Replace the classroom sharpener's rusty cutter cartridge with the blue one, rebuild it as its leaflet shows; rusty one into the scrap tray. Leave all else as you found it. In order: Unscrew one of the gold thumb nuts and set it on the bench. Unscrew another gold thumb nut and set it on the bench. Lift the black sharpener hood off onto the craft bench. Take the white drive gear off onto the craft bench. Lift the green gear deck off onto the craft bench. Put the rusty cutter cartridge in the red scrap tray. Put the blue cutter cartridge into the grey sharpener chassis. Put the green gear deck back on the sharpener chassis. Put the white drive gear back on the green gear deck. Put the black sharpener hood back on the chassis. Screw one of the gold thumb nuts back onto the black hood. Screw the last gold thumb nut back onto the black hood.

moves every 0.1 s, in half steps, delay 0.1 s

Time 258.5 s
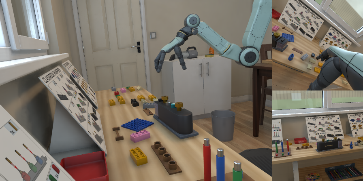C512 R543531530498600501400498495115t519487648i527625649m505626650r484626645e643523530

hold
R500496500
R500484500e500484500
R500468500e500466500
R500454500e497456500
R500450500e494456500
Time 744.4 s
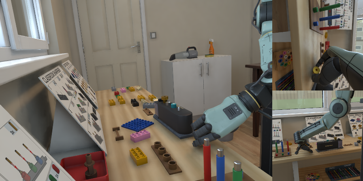C512 R543572400455568558421500439014t519532649i521578651m508552589r487548580e624481449

Rt500503499i500496498r500500499
Rt501507499i501494498m500500497r500500497
Rt501508498i501496498m500499496r500500496
Ri501495499m500500496r500500496
Rm500500496r500500497
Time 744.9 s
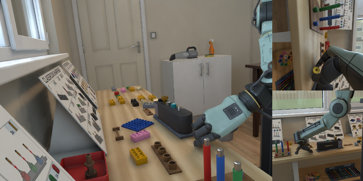C512 R543572400455568558421500439012t519532649i521575650m508552587r487549577e624481449

Rt500506499m500500496r500500497
Rm500500496r500501497
hold
Rm500501497r500501498
hold
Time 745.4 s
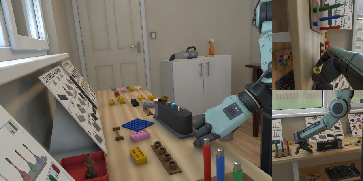C512 R543572400455568558421500439012t520533648i521576650m508552580r487550571e624481449

hold
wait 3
R500494500497500497500
R500490500492500494500
R499488499482498487500
R497488500476498481500
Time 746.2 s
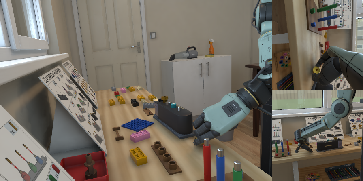C512 R543571399458572555421500439012t520533648i521576650m508553579r487550571e625482452

R497486500472498480500
R497488497471498478500
R497492497469498477500
R496494499469498477500
R496496499469500477500
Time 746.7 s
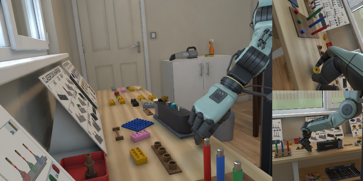C512 R543569398474591532422500437012t520533648i521576650m508553579r487550571e629483462

R496498499469500477500
R496498499471498478500
R497498500471498478500
R497498500469500477500
R496500499469500477500
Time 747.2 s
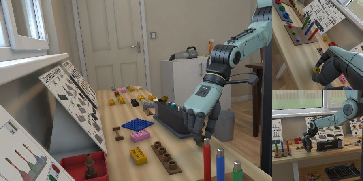C512 R543569396495600504423498437012t519533648i521576650m508553579r487550571e631483465

R496500499472498477500
R496500499474498478500
R496502499476498481500
R499504499479500484500
R499504499485500487500
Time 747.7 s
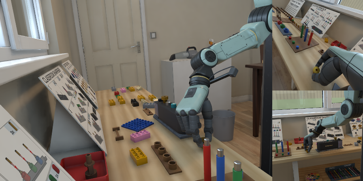C512 R543569394514597479423497436012t519533648i521576650m508553579r487550571e627483464

R497504500490500493500
R499504501494500497500
R501504501
hold
R501502499
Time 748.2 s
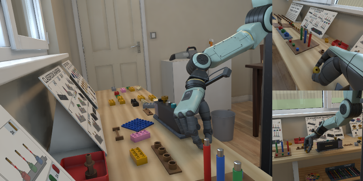C512 R543570394519594472423496436012t519533648i521576650m508553579r487550571e624483463

hold
hold
R500496500
R500492500
R500484500
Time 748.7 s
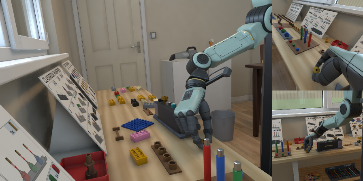C512 R543569394519594472423496436012t519533648i521576650m508553579r487550571e624483464

R500476500
R499464501
R496454504t502506499r500501499
R493446504
R494444506
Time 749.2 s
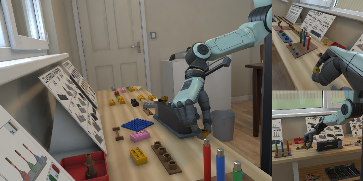C512 R543560394518594472423496436012t520533649i521576650m508553579r487551570e627483465

R493450515
R491456528
R488460542
R485464551
R483472555
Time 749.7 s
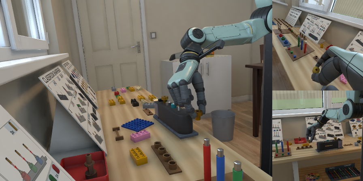C512 R540547402518594472423496436012t521533649i521576650m508553579r487551570e630483466

R483482558501500499500
R482492562t499506499i500493498
R480498563
R483500563
R485500562
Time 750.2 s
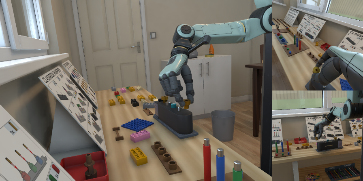C512 R536544418518594472423496436012t520533649i521575650m508553579r487551570e630483467

R485502553
R487504541
R491504525
R496504513
R497502506
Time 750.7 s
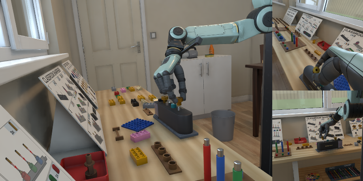C512 R533545430519594472423496436012t520533649i521575650m508553579r487551570e627483468

hold
R500500500
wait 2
R500502500
R500504500
R500504500
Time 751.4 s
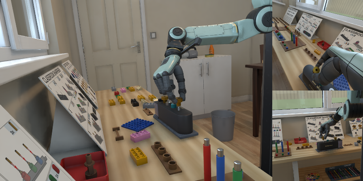C512 R532545430519594473423497436012t520533649i521575650m508553579r487551570e626483468

R500504500
R500504500
R500504500
R500504500
R500504500
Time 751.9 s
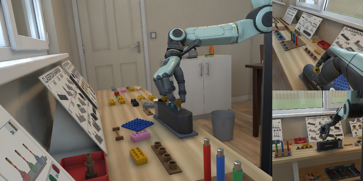C512 R532546430519594473423497436012t520533649i521575650m508553579r487551570e626483468

hold
R500502500
hold
hold
hold
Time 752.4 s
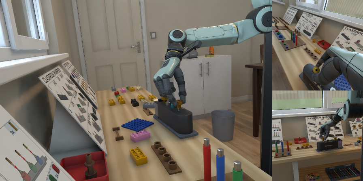C512 R532547430519594473423497436012t520533649i521575650m508553579r487551570e626483468

R500502500
R500504500
R500506500
hold
R500502500
hold
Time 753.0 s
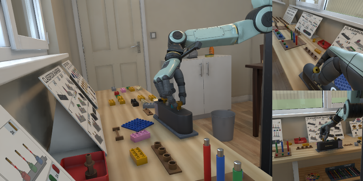C512 R532548430519594473423497436012t520533649i521575650m508553579r487551570e626483468

hold
Rt500504499i501496499
Rt500501500i500499500
Rt500499500i500501500
hold
Rt500499500i500501500
Rt500499500
Rt500497500i499503500
Rt500494500i499508500m500500502r500499503
Rt500492500i499510500m500501504r500498506
Rt500496500m500500505r500499506
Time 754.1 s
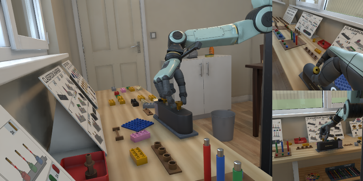C512 R532549430519594473423497436022t519527649i520583650m508553580r487550572e626483468

Rm499501505r500499506
Rm499499506
hold
Rm500499503r500500501
hold
hold
